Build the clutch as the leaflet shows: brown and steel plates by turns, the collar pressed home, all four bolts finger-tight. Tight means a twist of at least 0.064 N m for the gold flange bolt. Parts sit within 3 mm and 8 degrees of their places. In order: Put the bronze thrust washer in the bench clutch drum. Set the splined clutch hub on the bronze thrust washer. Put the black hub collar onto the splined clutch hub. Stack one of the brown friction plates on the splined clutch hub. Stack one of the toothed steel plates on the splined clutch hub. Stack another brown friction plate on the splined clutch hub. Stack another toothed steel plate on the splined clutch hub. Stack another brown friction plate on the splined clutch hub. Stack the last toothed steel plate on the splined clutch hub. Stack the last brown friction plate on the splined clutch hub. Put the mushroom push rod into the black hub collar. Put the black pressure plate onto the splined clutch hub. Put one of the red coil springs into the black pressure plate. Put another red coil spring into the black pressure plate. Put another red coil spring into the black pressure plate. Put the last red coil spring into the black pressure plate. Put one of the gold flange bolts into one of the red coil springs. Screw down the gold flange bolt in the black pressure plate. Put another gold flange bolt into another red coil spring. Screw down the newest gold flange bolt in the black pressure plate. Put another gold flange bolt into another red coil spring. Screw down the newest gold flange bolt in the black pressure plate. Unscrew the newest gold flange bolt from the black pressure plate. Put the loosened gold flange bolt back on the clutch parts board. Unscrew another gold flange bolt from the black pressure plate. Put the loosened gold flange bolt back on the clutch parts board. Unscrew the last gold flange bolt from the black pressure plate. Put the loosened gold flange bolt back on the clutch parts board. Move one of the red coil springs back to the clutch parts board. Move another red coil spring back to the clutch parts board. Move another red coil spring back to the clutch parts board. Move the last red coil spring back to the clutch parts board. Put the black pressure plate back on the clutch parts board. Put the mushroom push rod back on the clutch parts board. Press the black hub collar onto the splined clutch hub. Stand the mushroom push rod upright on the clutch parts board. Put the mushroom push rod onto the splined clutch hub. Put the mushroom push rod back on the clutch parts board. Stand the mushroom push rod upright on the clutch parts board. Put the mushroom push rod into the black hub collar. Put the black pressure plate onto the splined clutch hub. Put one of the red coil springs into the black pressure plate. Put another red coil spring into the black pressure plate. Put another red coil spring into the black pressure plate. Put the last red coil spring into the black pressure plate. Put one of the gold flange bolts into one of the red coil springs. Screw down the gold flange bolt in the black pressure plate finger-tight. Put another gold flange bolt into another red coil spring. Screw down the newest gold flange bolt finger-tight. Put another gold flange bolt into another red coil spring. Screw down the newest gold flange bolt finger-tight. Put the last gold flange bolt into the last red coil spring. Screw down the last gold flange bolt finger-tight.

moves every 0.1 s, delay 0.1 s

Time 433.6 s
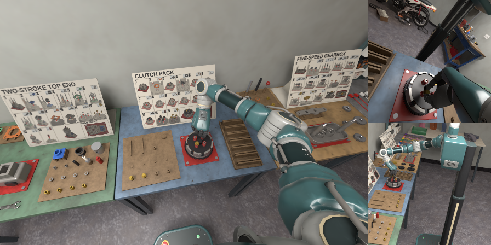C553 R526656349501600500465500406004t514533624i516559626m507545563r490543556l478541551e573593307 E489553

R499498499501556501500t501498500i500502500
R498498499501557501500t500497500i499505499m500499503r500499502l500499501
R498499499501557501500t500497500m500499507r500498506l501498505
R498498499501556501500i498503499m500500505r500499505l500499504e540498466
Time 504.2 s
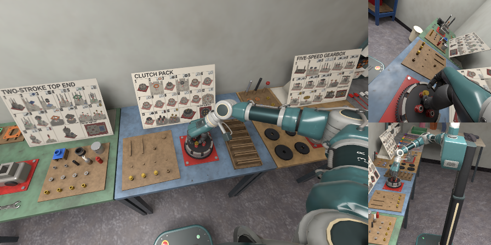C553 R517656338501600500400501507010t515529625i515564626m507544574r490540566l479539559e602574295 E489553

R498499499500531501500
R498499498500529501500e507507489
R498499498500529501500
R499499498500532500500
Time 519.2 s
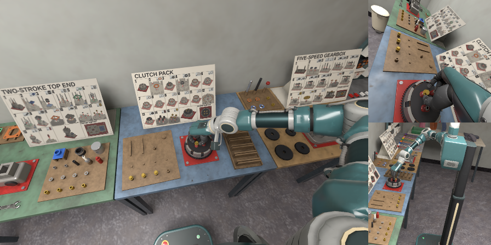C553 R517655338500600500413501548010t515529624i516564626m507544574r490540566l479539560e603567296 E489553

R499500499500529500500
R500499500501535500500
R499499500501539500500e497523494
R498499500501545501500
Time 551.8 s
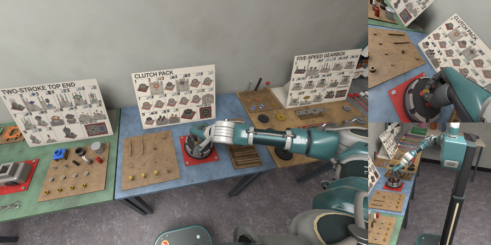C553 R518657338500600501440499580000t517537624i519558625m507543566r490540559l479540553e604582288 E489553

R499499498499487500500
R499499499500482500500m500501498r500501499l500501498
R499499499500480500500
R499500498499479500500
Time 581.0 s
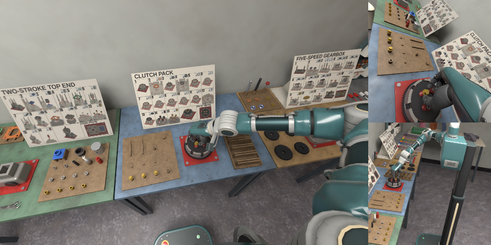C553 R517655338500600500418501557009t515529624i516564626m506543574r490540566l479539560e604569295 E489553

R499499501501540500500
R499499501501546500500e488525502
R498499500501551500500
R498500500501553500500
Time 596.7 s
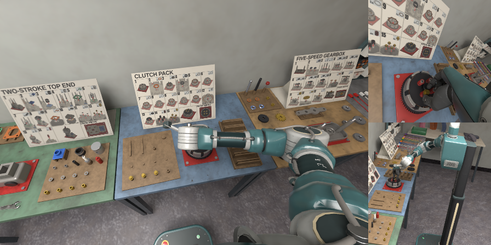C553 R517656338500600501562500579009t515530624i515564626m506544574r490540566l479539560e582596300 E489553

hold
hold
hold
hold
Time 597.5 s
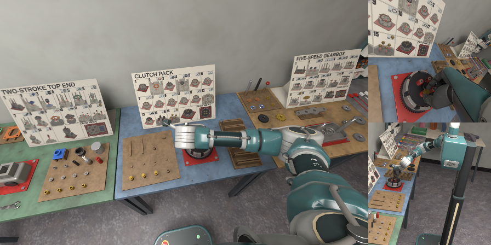C553 R517656338500600500560500580003t515534624i516559626m506544574r490540566l479539560e582596300 E489553

R499499499500482500500t500502499i500496498
R499500499500471499500t500506498i501491497m500500498r500500498l500500498
R500500499500459499500t501510497i502487496m500500497r500500497e533475491
R499499498500449500500m500500497l501500497
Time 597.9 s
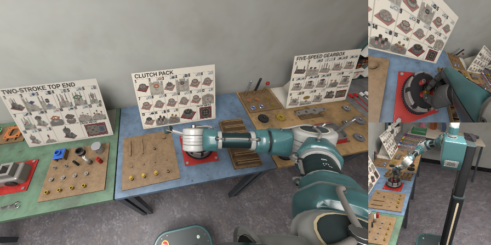C553 R517656339501600500532500595001t516535624i516558625m506544573r490540565l479539559e587593299 E489553

R499499498499445500500t500511496m500500497r500500497
R499500498499445500500m500500497r500500497l501501498e530467487
R499500498499450500500m500500497r500500497l500500498
R500500498500456501500t500510497m500500497r500500497l500500498
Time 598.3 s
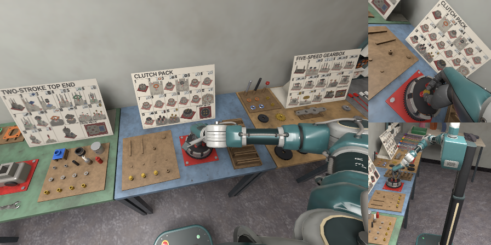C553 R517656338501600499455501589000t516535624i516557626m506544569r490540562l479540556e601580294 E489553

R500500498500461501500
R500500498500469501500m500500497r500501497l500501498e498473511
R499500499499476500500
R499500499499479500500m500500497l500501498
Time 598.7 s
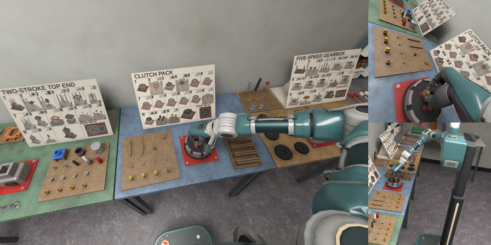C553 R517655338500600500414500551001t516535624i516557626m506544566r491541558l479540553e602566297 E489553

R500500499500479500500m500500497r499501498
R500500499500479499500
R499500499500477499500m500501499r499501499l500501499e497506502
R499500499500474500500e500523496
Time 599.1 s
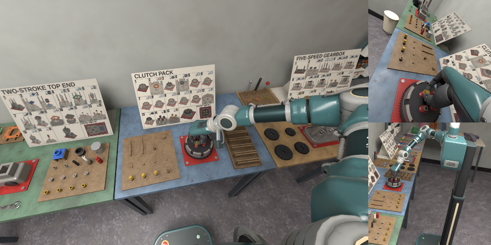C553 R517655339501600500402501522001t516535624i516557626m506545563r490542556l478541551e599562301 E489553

R499500498499473500500e498528496
R499500498499472500500
R499501498500462500500
R499500499500451500500
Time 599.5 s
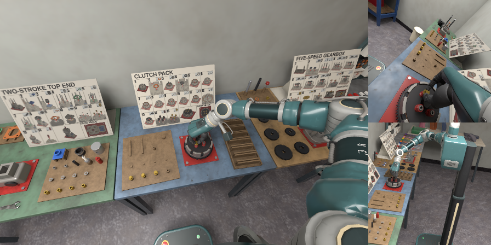C553 R517656338500600500403500476001t516535624i516557626m506545563r490542556l478542551e596571302 E489553

R499500499500446499500
R499500499499444499500
R499500499499444499500e455504525
R499500499500444499500
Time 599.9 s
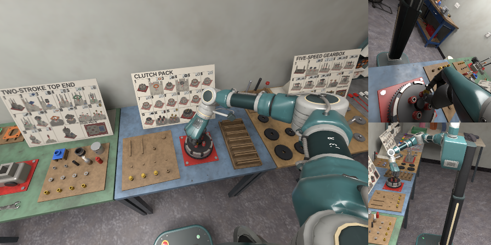C553 R517655338499600500442499418001t516535624i516557626m506545563r490542556l478542551e584575309 E489553

R499500499500444499500
R500500499500444498500e461493516
R500499499501444498500e464487515
R499499499501446499500
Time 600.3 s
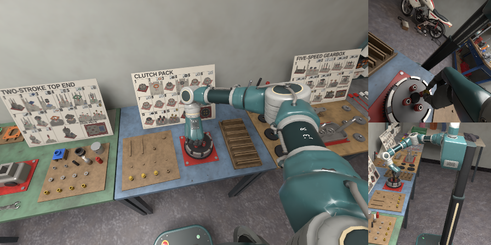C553 R517655338499600500531500405001t516535624i516557626m506545563r490542556l478542551e565572319 E489553

R499500499500465499500
R499500499500486499500
hold
hold
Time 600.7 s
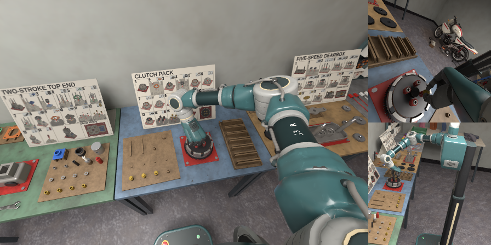C553 R517656338500600499559500419001t516535624i516557626m506545563r490542556l478542551e561571320 E489553

R499500499501503499500t499509497i501491497r500501500
R499500499501509499500t500503499i501497499
R500499499501526500500t500499500i500501500r500499500e510503497
R500499499501543501500t500499500i500501500r500499500
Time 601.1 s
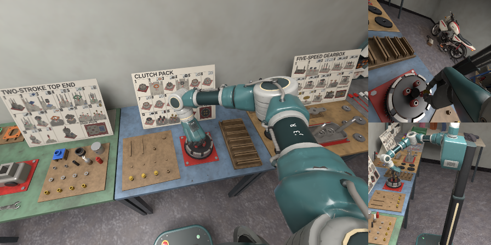C553 R518656338501600500543500410003t516534624i517558626m506545563r490542556l478542551e563571320 E489553

R500499499501552501500t500498500i499502500e528505491
R500499499500554501500t501498500i500502500
R499499498500554501500t501496500i500503500e536504485
R499499498500553501500t501498500
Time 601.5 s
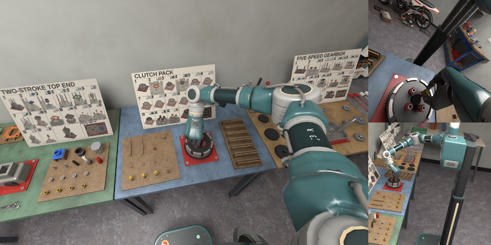C553 R517655338501600500466500406007t516531624i516561626m506545563r490541556l478542551e576573314 E489553

R499499498501553501500t499499500i499503500m500500502r500499502l500499501e541499478
R499499499501554501500m500499506r500499506l501498505
R500499499501554501500m500499504r500499505l500499504e539493475
R500500498501552501500m500499506l500499502
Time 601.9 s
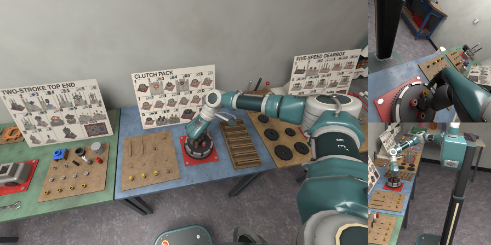C553 R517655338501600500414501450009t516530624i515564626m507544567r490540560l478540554e589573307 E489553

R499499498501544501500m500501504r500500502l501498503e524487483
R498499498501535501500r500500502
R498499499501530500500m500500502r500500502
R499500498501528500500r500500502l500500501
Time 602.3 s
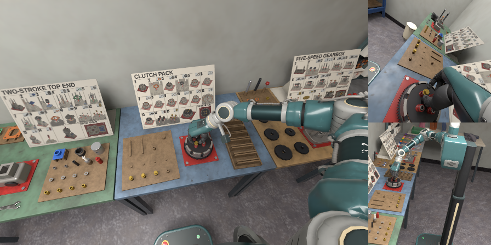C553 R517655339501600500400501509010t515530624i515564626m507545571r490540563l479538558e599568300 E489553

R499499498501527501500m500500502r500500502l500501501e508496493
R499499497500526501500m500500502r500500502
R499499498500525500500l500501501
R499499499500526500500
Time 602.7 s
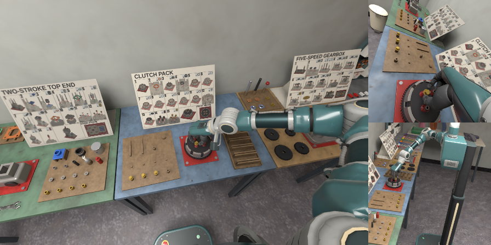C553 R517655338501600500414501550009t515530624i515564626m507544574r490540566l479539559e603567296 E489553

R499500499501531500500
R499500500501536500500
R499499500501541500500
R498499500501547500500e486527503
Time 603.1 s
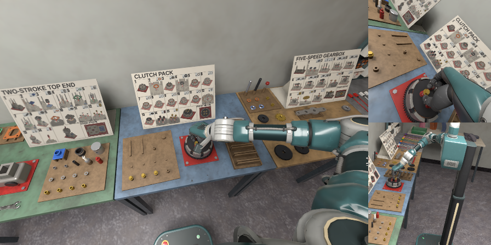C553 R517655338501600499450501586009t515530624i515564626m507544574r490540566l478539559e603578292 E489553

R498500500501552500500
R499500500501554500500e469531514
R499500499501554500500
R499501499500554500500
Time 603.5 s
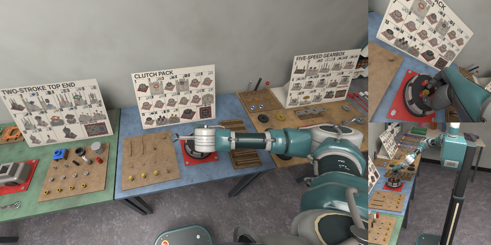C553 R517655339499600500515500599009t515530624i515564626m507544574r490540566l478539559e595588295 E489553

R499501498500546499500e462525511
R499501497500525498500
R499500498500508499500
hold
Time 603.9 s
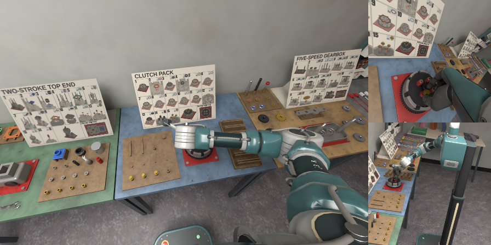C553 R518656338500600501563499578009t515530624i515564626m507544574r490540566l478539559e582598299 E489553

hold
hold
R498499499499498499500t499501500i500496499
R499499499499497499500t500504500i501493499
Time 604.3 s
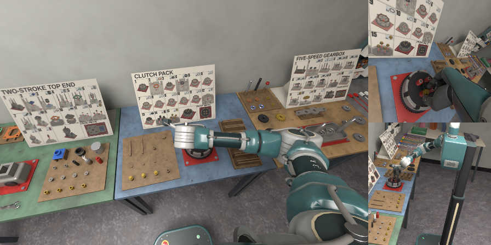C553 R517656338500600500562500578009t515530624i515563626m507544574r490540566l478539559e581598300 E489553

R499500499500496500500t500504500i501494500
R499500499500493500500t500504500i500496500
R499500499500482500500t500504500i500501500
R499500499500470500500t500502500
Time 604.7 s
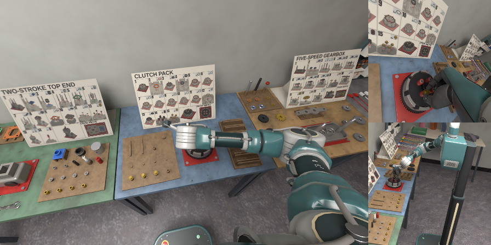C553 R517656338500600500550500586003t515534624i516559626m507544574r490540566l478539559e585596299 E489553

R500499498500458500500t500503499i501494498e534473491
R500499499500450500500t500507497i501489497m500499497r500501498l500500498
R500499499500446500500t501510496i502486496m500500497r500500497l501500497
R500499498500445500500t500511496i502489496m500500497r500500497
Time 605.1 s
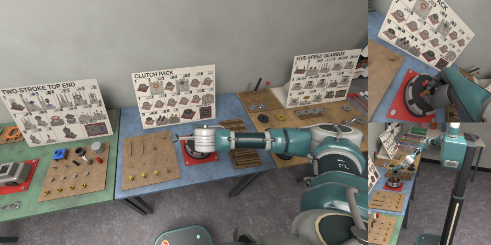C553 R517656339501600500483501599001t516535624i516557625m507544572r490540564l479539558e598584294 E489553

R500500498500450500500i502490497m500500497r500500497l501501498e521468493
R500500499499455500500m500500497r500500497l501501498
R500499499499461500500m500500497r500500497l500500498
R500499500500469501500m500500497r500500497l500500498e498474511
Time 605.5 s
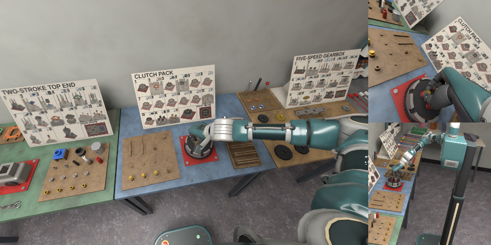C553 R517656338501600499425501566000t516536623i517556625m507544568r490540561l479540555e604572294 E489553

R500499500500475501500
R500499500500477500500m500500497r500501497l500501498
R500500500500478499500
R500500501500477499500m500500497l500501498
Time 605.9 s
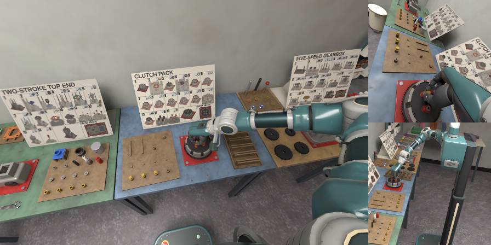C553 R517656338501600500407501536000t516536623i517556625m507544565r490541557l479541552e601563299 E489553

R500500501500475500500e496509502
R500500500499474500500m500501498r500501499l500501499e499521497
R500500499499474500500e496525498
R499500499499470500500
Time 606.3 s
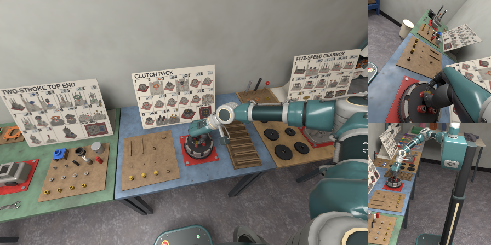C553 R517655338501600500400501499000t517536623i517556625m507545562r490542556l478542551e599569300 E489553

R499500500500459500500i501490496r499502499
R499500500500449499500
R498500500499445499500e460508527
R498500500499444499500
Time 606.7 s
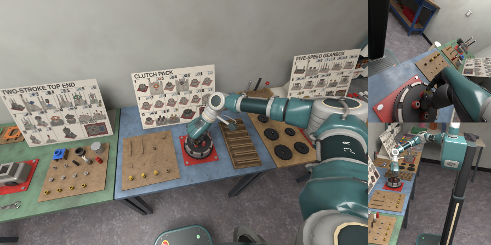C553 R517655338500600501424501435000t517536623i516556625m507545562r490543556l478542551e588574308 E489553

R498499500499444499500e455500525
R499499499499444499500
R498499499499444499500t498509498
R498499499500444499500e461491516
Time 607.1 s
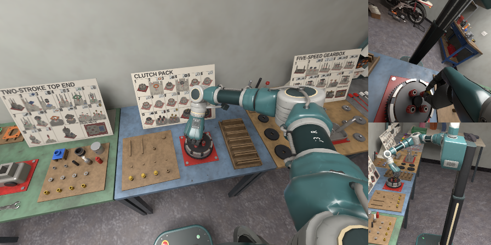C553 R517655338500600500485500401000t517536623i516556625m507545562r490543556l478542551e575574315 E489553

R498499499500444499500
R498498499500450498500
R497498498499471498500e483496505
R498499498499490499500
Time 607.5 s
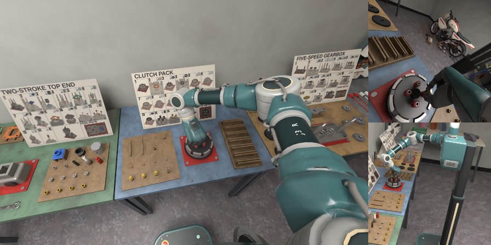C553 R518655338500600500556500417000t517536624i516556625m507545562r490543556l478542551e562571320 E489553

R498499498
hold
hold
R497499497500503500500t499506498i501494498
R497499497500509500500t499501500i500499500
